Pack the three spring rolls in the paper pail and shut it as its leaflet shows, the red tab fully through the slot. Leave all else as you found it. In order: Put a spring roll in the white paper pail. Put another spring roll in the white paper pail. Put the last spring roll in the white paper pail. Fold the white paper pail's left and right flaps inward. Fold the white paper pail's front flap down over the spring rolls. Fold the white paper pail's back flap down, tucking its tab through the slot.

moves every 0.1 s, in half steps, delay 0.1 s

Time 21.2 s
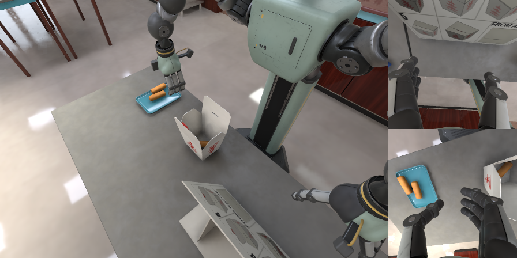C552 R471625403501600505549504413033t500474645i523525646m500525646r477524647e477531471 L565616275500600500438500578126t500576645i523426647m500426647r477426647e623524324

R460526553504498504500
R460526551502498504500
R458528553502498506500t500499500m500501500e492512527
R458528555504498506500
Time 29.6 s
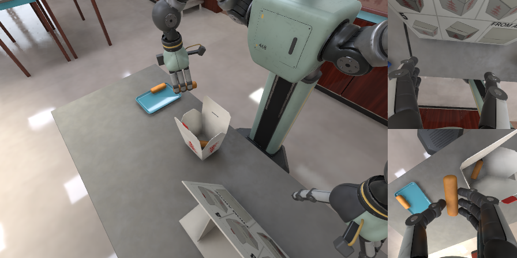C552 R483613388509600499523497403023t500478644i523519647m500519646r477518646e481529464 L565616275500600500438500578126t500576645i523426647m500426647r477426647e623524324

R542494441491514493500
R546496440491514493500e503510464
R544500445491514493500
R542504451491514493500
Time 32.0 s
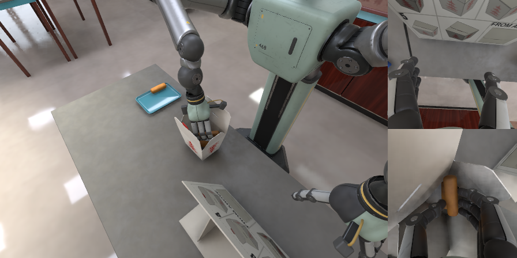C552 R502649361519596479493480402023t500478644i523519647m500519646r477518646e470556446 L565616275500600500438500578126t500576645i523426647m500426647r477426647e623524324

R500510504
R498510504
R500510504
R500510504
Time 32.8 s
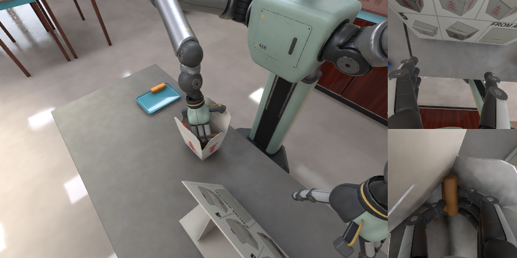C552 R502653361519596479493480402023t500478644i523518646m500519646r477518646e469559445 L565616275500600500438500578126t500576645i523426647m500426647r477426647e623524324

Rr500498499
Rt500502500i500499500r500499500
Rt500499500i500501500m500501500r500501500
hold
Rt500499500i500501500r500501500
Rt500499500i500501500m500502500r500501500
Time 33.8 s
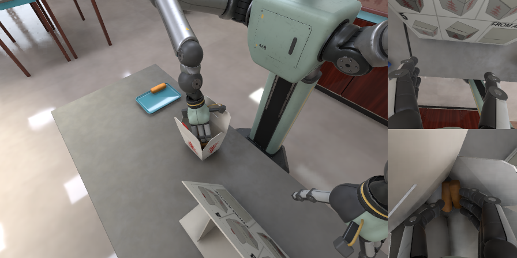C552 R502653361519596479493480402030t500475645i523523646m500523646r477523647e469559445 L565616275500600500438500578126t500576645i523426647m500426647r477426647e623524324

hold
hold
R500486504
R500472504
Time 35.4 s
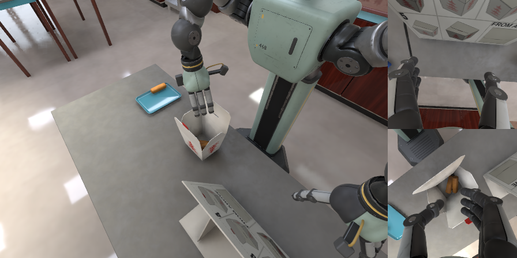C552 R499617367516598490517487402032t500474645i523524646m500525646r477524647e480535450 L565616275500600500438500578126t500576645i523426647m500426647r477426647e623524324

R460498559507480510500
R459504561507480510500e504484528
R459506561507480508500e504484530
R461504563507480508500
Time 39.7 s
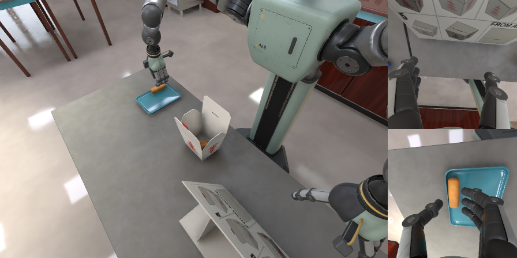C552 R446654452491599510563513424037t500472645i523526647m500526646r477526647e471553509 L565616275500600500438500578126t500576645i523426647m500426647r477426647e623524323

R502508500e494512494
R500510500500502500500e492518495
R500510502500504500500e491518493
R500510502
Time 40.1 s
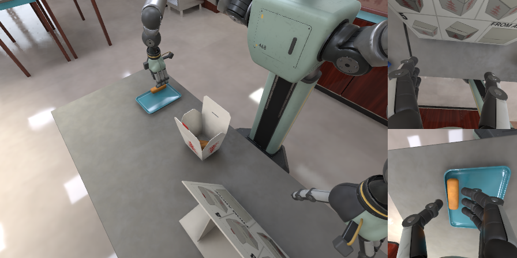C552 R446656452492599511562514423037t500472645i523526647m500526646r477526647e470556509 L565616275500600500438500578126t500576645i523426647m500426647r477426647e623524324

R500508502500504500500
R500508502
R500510502500502500500
R500510502500502500500
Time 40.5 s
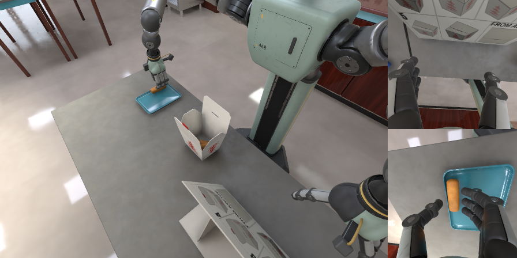C552 R446658452492599511560514421037t500472645i523526647m500526646r477526647e469557509 L565616275500600500438500578126t500576645i523426647m500426647r477426647e623524324

R500510502
R500510500500502502500
R502512500
R504510500
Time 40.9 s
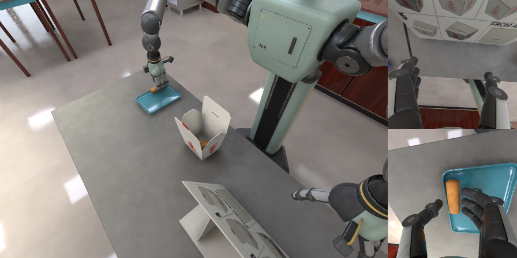C552 R445661452492599511559514421037t500472645i523526647m500526646r477526647e468558508 L565616275500600500438500578126t500576645i523426647m500426647r477426647e623524324

R504510500e493514492
R502510502e494516494
R500510502e496512498
R498508500500500500500e496510498
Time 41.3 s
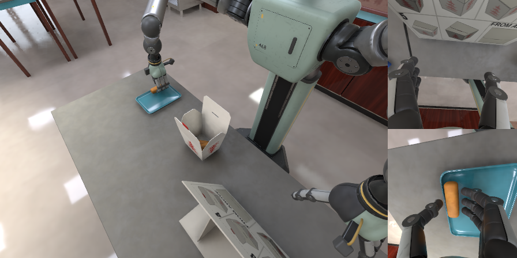C552 R445663452492599512559514421037t500472645i523526647m500526646r477526647e467560508 L565616275500600500438500578126t500576645i523426647m500426647r477426647e623524323

R500508502
R502506502
R502504502
hold
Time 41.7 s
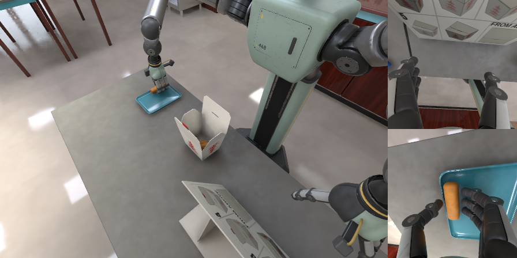C552 R445665452492599512559514421037t500472645i523526647m500526646r477526647e467562507 L565616275500600500438500578126t500576645i523426647m500426647r477426647e623524324

hold
Rt500501500i500499500m500499500r500499500
Rt500504500i500496500m500496500r500495500
Rt500505500i500495500m500495500
Rt500505500i500495500m500495500r500495500
Rt500505500i500495500m500495500r500495500
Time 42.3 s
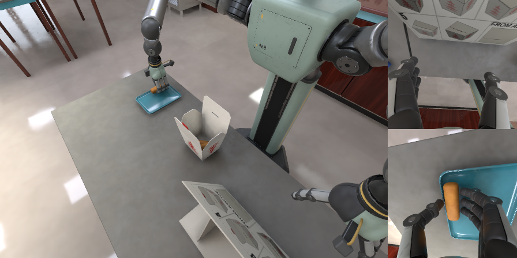C552 R445665452492599512559514421031t500474645i523523647m500523646r477523647e467562508 L565616275500600500438500578126t500576645i523426647m500426647r477426647e623524324

Rt500502500i500495500m500495500r500495500
Rt500499500i500500499m500499500r500499500
Rt500504498i500499499r500499499
Rt500507498i500499499m500499499r500498499
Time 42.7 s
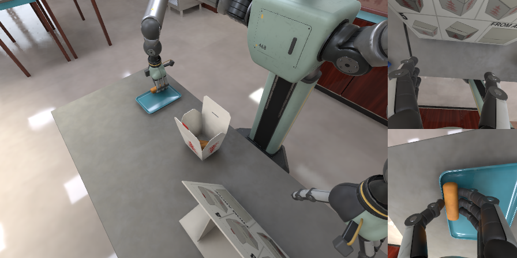C552 R445665452492599512559514421027t500476645i523520646m500520647r477520647e467562508 L565616275500600500438500578126t500576645i523426647m500426647r477426647e623524324

Ri500498500
Ri500497500m500497499
Rr500497499
Ri500496499
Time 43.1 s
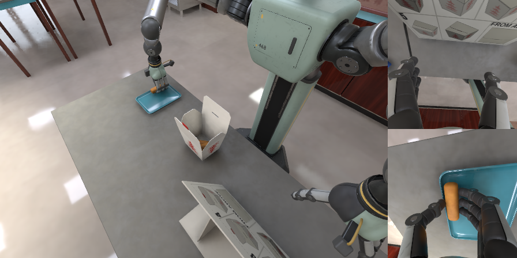C552 R445665452492599512559514421024t500478644i523520647m500520646r477520647e467562508 L565616275500600500438500578126t500576645i523426647m500426647r477426647e623524324

hold
hold
R502484500
R504468498
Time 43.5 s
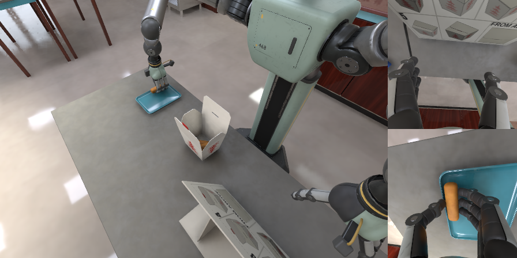C552 R445664452492599512559514421023t500478644i523519646m500519646r477520646e467562508 L565616275500600500438500578126t500576645i523426647m500426647r477426647e623524324

R509454491
R515448485500502500500
R522444474500502498500
R525444464500504498500
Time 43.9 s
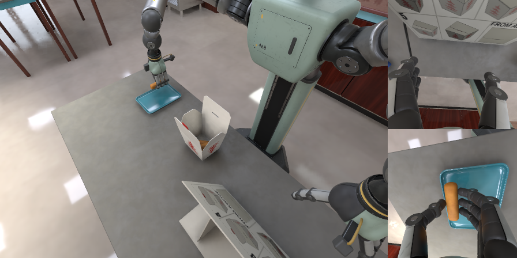C552 R447655449492599511558514420023t500479644i523519646m500519646r477519646e468559508 L565616275500600500438500578126t500576645i523426647m500426647r477426647e623524324

R529450454498504496500
R532454447498504496500e499466456
R534458447498506496500e502458452
R534462449498506496500e508452449
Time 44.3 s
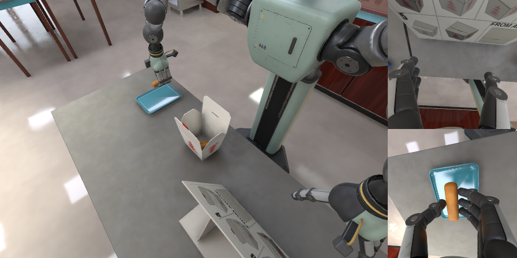C552 R454645439495599510556512418023t500479644i523519646m500519646r477519646e468553502 L565616275500600500438500578126t500576645i523426647m500426647r477426647e623524324

R536460449498506496500e510458451
R536456445498506496500e508466451
R534458445498504496500e508468451
R532460445498504496500e516458449
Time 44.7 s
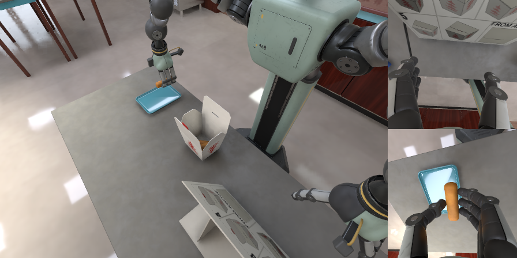C552 R462635426498600509553509416023t500479644i523519646m500519646r477519646e471542489 L565616275500600500438500578126t500576645i523426647m500426647r477426647e623524324

R530460448498506496500e518462450
R532458447498506496500e516472453
R534460447498506496500
R532462447498506496500
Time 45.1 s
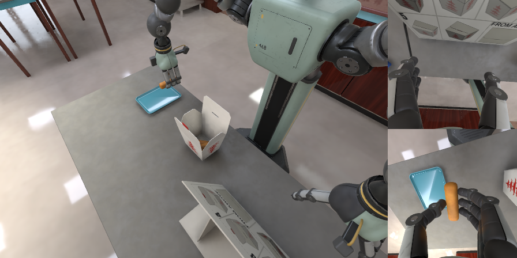C552 R468628415500600508550507414023t500479644i523519646m500519646r477519646e474536482 L565616275500600500438500578126t500576645i523426647m500426647r477426647e623524324

R530460450498504496500e517476457
R528460452498504496500e529464458
R530462448498506496500e529468454
R534470445498506496500e520484450
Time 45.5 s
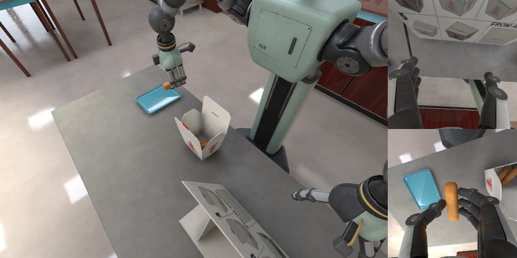C552 R475619402504600507546505411023t500479644i523519646m500519646r477519646e480528470 L565616275500600500438500578126t500576645i523426647m500426647r477426647e623524324

R536476443498506496500
R538480443500506494500
R542484441499508492500
R544488441499508492500
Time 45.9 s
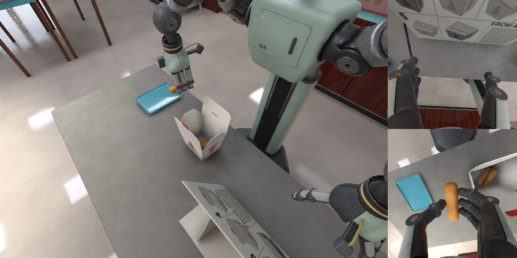C552 R484614389508599506541503409023t500479644i523519646m500519646r477519646e483527459 L565616275500600500438500578126t500576645i523426647m500426647r477426647e623524324

R542492443500508494500
R540496443500508494500e516506445
R540496443497508492500e516508447
R542498443497508492500e516512447
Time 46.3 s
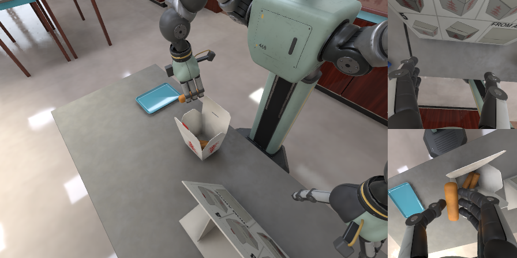C552 R492613377513599506537501407023t500479644i523519646m500519646r477519646e486528450 L565616275500600500438500578126t500576645i523426647m500426647r477426647e623524324

R536506451500508494500
R529516460500506494500
R522532470498506496500
R513546481498506498500i500496499
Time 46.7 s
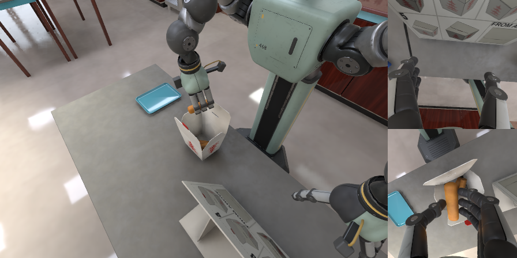C552 R499616366518598505532499405023t500479644i523519646m500519646r477519646e489531440 L565616275500600500438500578126t500576645i523426647m500426647r477426647e623524324

R505558492498506498500
R502568498500506500500
R500572500500504500500
R502574500
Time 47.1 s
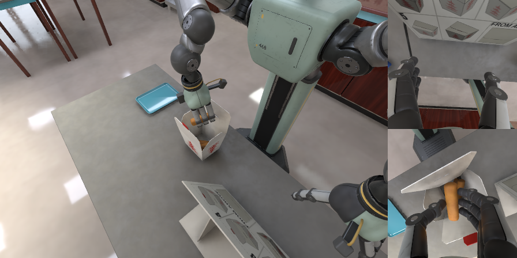C552 R501632364519598505527499404023t500479644i523518646m500519646r477519646e483542435 L565616275500600500438500578126t500576645i523426647m500426647r477426647e623524324

R500570502498502500500
R500560504
R500546504
R502534502
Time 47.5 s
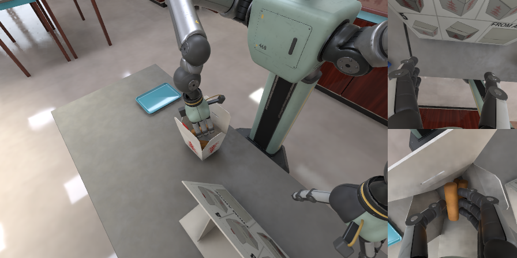C552 R501645364519598504526499404023t500479644i523518646m500519646r477519646e480550433 L565616275500600500438500578126t500576645i523426647m500426647r477426647e624524324

R502518500
hold
hold
hold
hold
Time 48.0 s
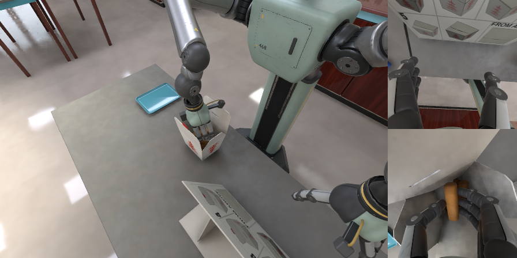C552 R501648363519598504526499404023t500479644i523518646m500519646r477519646e480552432 L565616275500600500438500578126t500576645i523426647m500426647r477426647e624524324

R500498504
R498498506
hold
hold
hold
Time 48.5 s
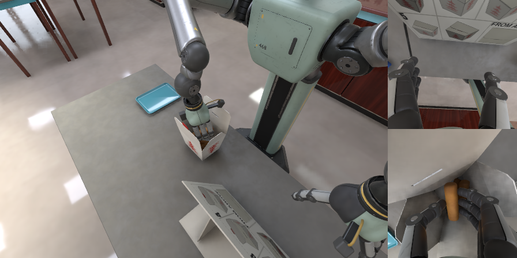C552 R500648364519598504526499404023t500479644i523518646m500519646r477519646e479552433 L565616275500600500438500578126t500576645i523426647m500426647r477426647e623524324

R500500502
R500504504
R500508504
R500510504
R502512504
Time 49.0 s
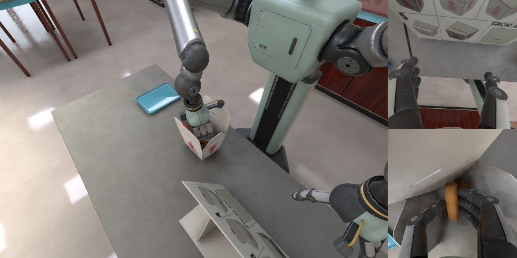C552 R500649364519598504526499404023t500479644i523518646m500519646r477519646e479553433 L565616275500600500438500578126t500576645i523426647m500426647r477426647e623524324

R502510504
R500510504
R500510504
R502510504
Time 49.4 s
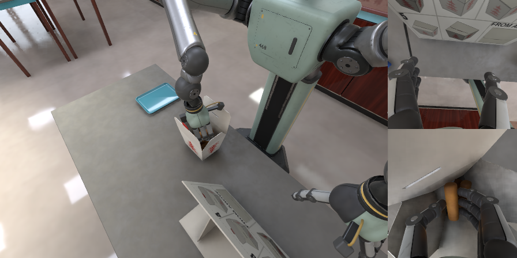C552 R501652364519598504526499404023t500479644i523518646m500519646r477519646e478554432 L565616275500600500438500578126t500576645i523426647m500426647r477426647e623524324

R502508504
R502504504
hold
R500500502
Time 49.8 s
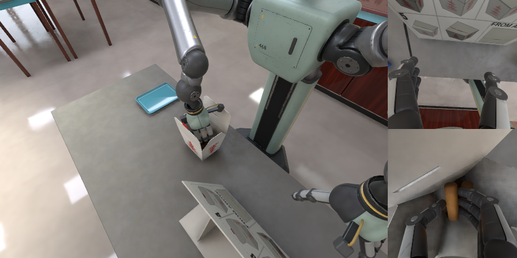C552 R501653364519598504526499404023t500479644i523518646m500519646r477519646e478555432 L565616275500600500438500578126t500576645i523426647m500426647r477426647e623524324

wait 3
Rt500502500i500498499m500499500r500499500
Rt500501500i500499500m500499500r500499500
Rt500499500i500501500m500501500r500501500
hold
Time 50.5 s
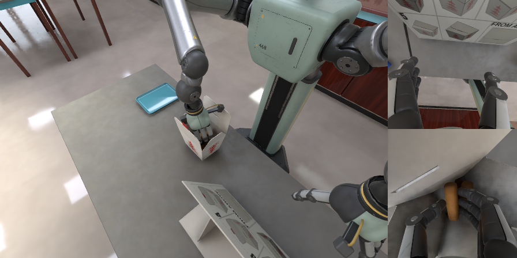C552 R501654364519598504526499404023t500478645i523518646m500519646r477519647e478555432 L565616275500600500438500578126t500576645i523426647m500426647r477426647e623524324

Rt500499500i500502500m500502500r500502500
Rt500499500m500502500r500502500
Rt500497500i500504500m500504500r500504500
Ri500504500
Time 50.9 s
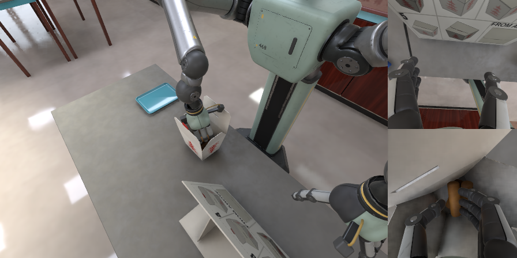C552 R501654364519598504526499404026t500477645i523520646m500521646r477521647e478555432 L565616275500600500438500578126t500576645i523426647m500426647r477426647e623524324

hold
hold
Rt500499500i500501500
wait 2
R500492504
R500482504
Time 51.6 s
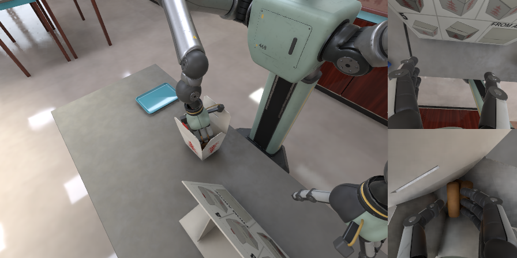C552 R501654364519598504526499404032t500474645i523524646m500524646r477524647e478555432 L565616275500600500438500578126t500576645i523426647m500426647r477426647e623524324

R500472504
R500466504
R498460504500498502500
R498458502500494502500e516470499
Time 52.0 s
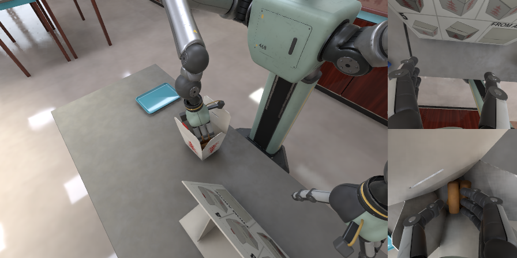C552 R501649364519598504526499404032t500474645i523524646m500524646r477524647e479552433 L565616275500600500438500578126t500576645i523426647m500426647r477426647e623524324

R500462502500490502500
R500466502500486502500
R500470502500482502500
R498470502498482504500
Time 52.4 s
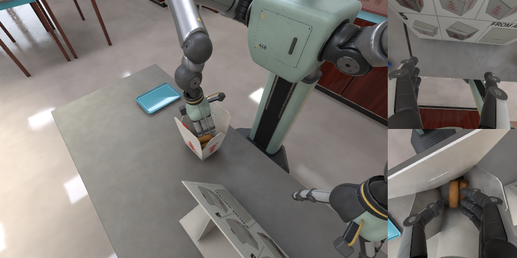C552 R500640364516599505535499406032t500474645i523524646m500524646r477524647e482545433 L565616275500600500438500578126t500576645i523426647m500426647r477426647e623524324

R500470504498480504500
R500472504498480502500
R500472502500480502500
R500472502500480504500
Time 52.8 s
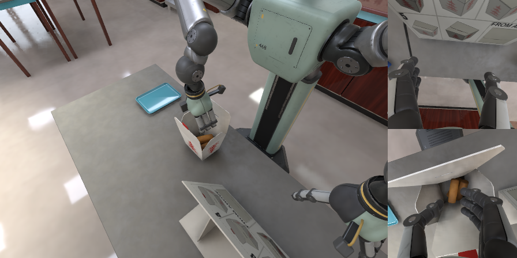C552 R500634364513599506548499412032t500474645i523524646m500524646r477524647e486540433 L565616275500600500438500578126t500576645i523426647m500426647r477426647e623524324

R502474502498480504500
R500474502498482502500
R500478502500486502500
R500482502500492502500
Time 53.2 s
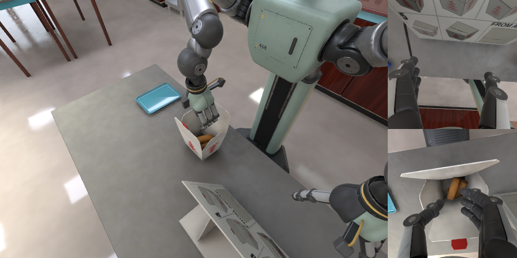C552 R500629364510599507559500419032t500474645i523524646m500524646r477524647e488537433 L565616275500600500438500578126t500576645i523426647m500426647r477426647e623524324

R500490502500496500500
hold
hold
R500500504
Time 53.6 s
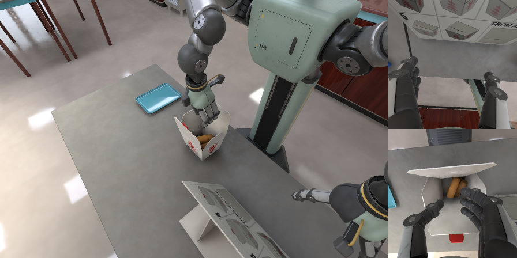C552 R500627364510599508562500422032t500474645i523524646m500524646r477524647e490535433 L565616275500600500438500578126t500576645i523426647m500426647r477426647e623524324

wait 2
Rt500496501i500504501m500505501r500504501
Rt500476503i500524503m500524503r500524503
Rt500449497i500547499m500547499r500542500
Rt500436486i500560490m500560490r500565486
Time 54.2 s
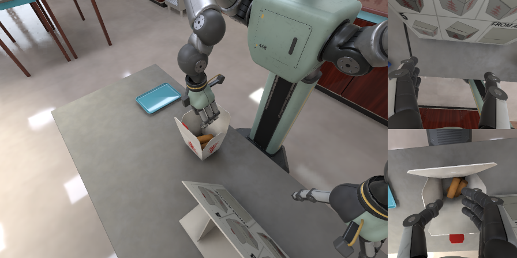C552 R500627364510599508562500422056t500463647i523537649m500537649r477537649e490536433 L565616275500600500438500578126t500576645i523426647m500426647r477426647e623524324

Rt500445479i500549484m500550484r500556480
Rt500464480i500531484m500531484r500535483
Rt500480486i500520487m500519487r500517488
Rt500492494
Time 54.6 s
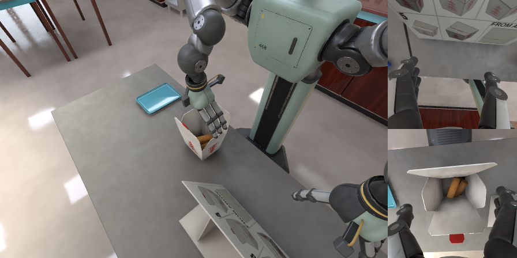C552 R500627364510599508562500422126t500407633i523591637m500591637r477595634e490536433 L565616275500600500438500578126t500576645i523426647m500426647r477426647e623524324

Ri500506495
Rt500496496
R500502502t500500499i500499500r500499500
R500510502t500503502m500499500r500498501
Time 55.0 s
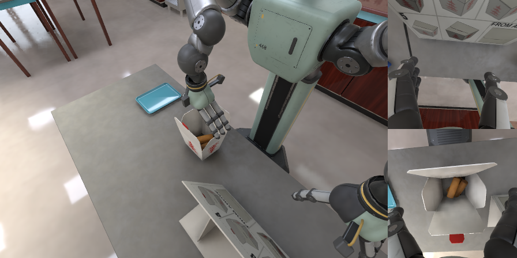C552 R500627364510599508562500422126t500399626i523601629m500602629r477602629e490536433 L565616275500600500438500578126t500576645i523426647m500426647r477426647e623524324

R500522502t500501501i500498501
R502532504t500504504i500495503m500495503r500497502
R500534504i500494503m500494503r500494503e495514492
R500532502t500504504i500494503m500494503r500494503
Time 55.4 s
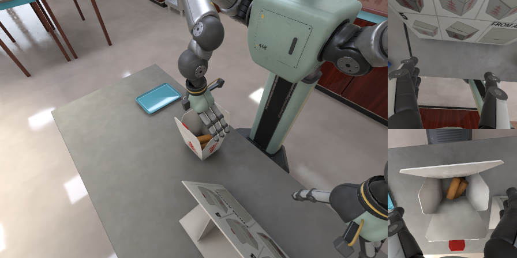C552 R500633364510599508562500422126t500401628i523597632m500598631r477598632e489539431 L565616275500600500438500578126t500576645i523426647m500426647r477426647e623524324

R502524504t500505504i500495503m500494503r500494503
R502516504t500505504i500494504m500494504r500495504
R500508504t500505504r500496503
Rt500505504
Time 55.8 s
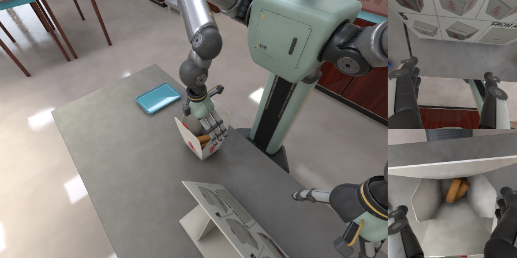C552 R500637364510599508562500422126t500406632i523591635m500591635r477591635e488540431 L565616275500600500438500578126t500576645i523426647m500426647r477426647e623524324

Rt500502501m500499500
Rt500504502i500498501m500499501r500498501
Rt500504502i500498502m500498501r500497502
hold
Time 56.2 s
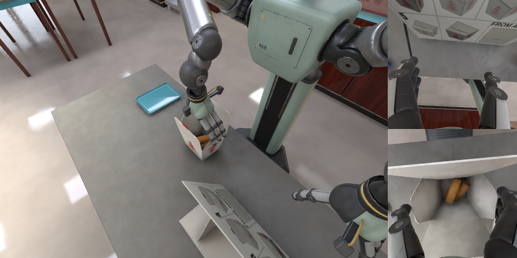C552 R500638364510599508562500422126t500410635i523588638m500588637r477589637e488541431 L565616275500600500438500578126t500576645i523426647m500426647r477426647e623524324

Rt500502502i500498501
hold
Rt500501501m500499501
Rt500502501i500499500r500498501
